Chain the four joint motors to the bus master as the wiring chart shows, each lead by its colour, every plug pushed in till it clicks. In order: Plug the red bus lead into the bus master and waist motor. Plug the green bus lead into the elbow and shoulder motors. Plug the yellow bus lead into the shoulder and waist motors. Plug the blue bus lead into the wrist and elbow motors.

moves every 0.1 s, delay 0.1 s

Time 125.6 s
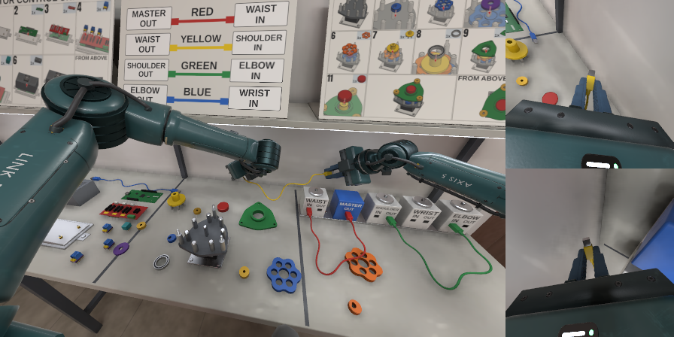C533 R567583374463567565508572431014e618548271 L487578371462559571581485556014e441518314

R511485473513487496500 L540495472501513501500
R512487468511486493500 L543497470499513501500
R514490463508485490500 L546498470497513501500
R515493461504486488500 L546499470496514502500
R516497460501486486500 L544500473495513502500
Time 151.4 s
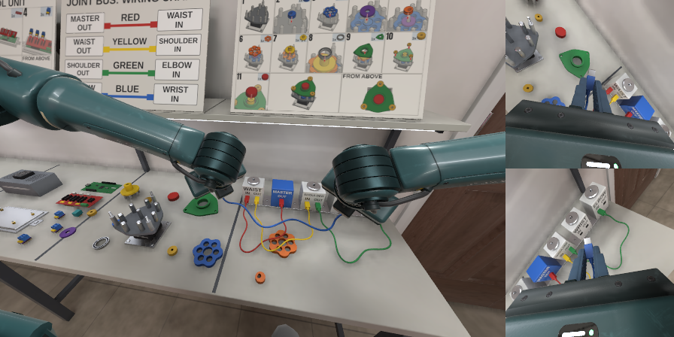C533 R559570323545572553564516425014e603511274 L475569338475571566585483550014e416506303

B499476500
B499477500
B500479500
B499480500
B499482500
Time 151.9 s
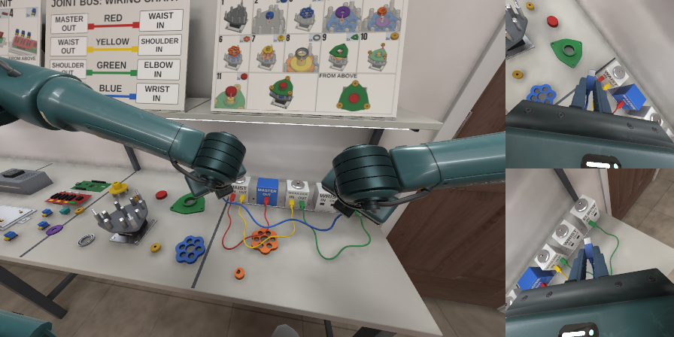C533 R559570323545572553564516425014e603511274 L475569338475571566585483550014e416506303

B499484500
B500485499
B500487500
B500489500
B500490500
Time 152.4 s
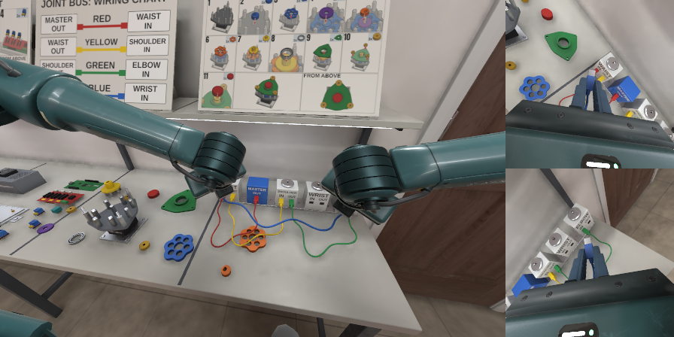C533 R559570323545572553564516425014e603511274 L474569338475571566585483550014e417506303

B500491500
B500493500
B500496500
B500498500
hold
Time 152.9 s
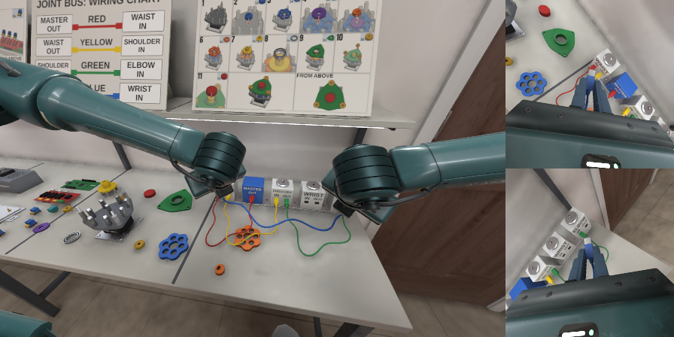C533 R559570323545572553564516425014e604511274 L475569338475571566585483550014e417506303

hold
R504503504499496500500 L516499501499504501500
R509506508498492499500 L533499503498508502500
R515510511497489499500 L547499504497511502500
R515511513497487499500 L553499505497513502500e539498509
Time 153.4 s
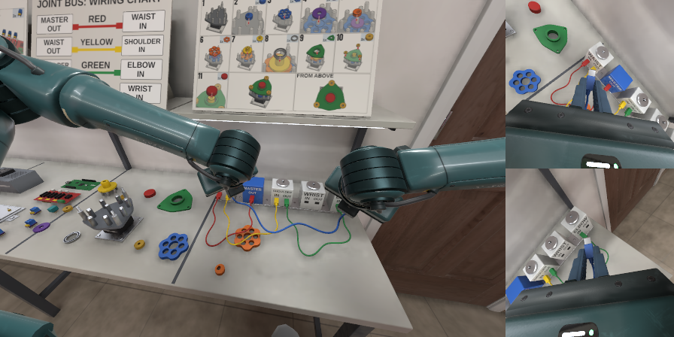C533 R562572326542572555570513430014e606512272 L483569339479572566589486544014e423505305

R515513514496485499500 L557500505497514502500e542499508
R515515514496485498500 L558502504497515502500e542503507
R515517513496485498500 L557506504497515503500e541507506
R514519512497485499500 L556510505497515503500
R513522511496485499500 L556516505496515502500
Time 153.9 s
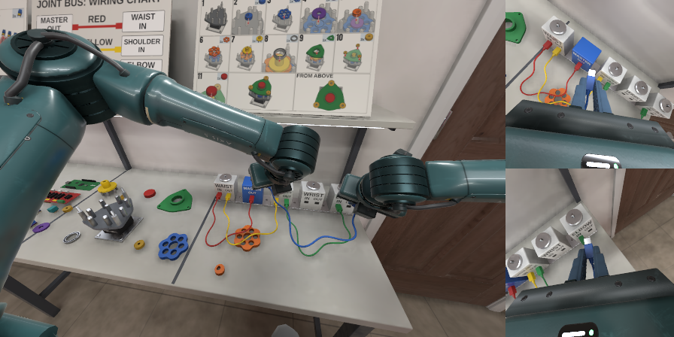C533 R570580333529576559586507450014e616519265 L513571342491575565598493521014e444506309

R512524510496485499500 L552522505496515502500
R510525510496485499500 L546531504497515502500
R509526508497486499500e507511493 L539538504497515502500
R507525506497487499500 L531543503497513502500
R505521504497489499500 L523542503498511502500
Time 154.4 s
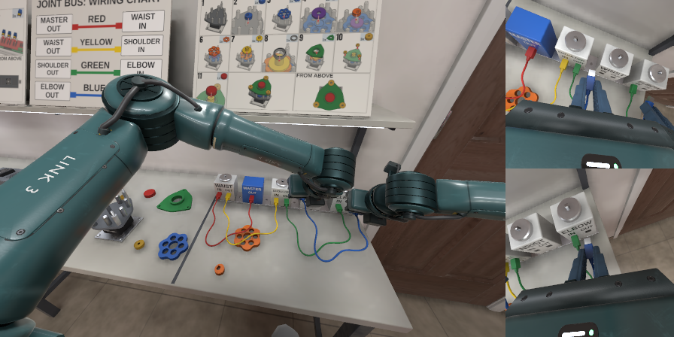C533 R576593338515579559596502474014e622527260 L537585344504579561600498495014e462517312

R504516503498492499500 L515536501499508501500
R502512502499495499500 L509529501499506501500e509514501
R501506501 L504516500
R500502500500499500500 L501505500
hold
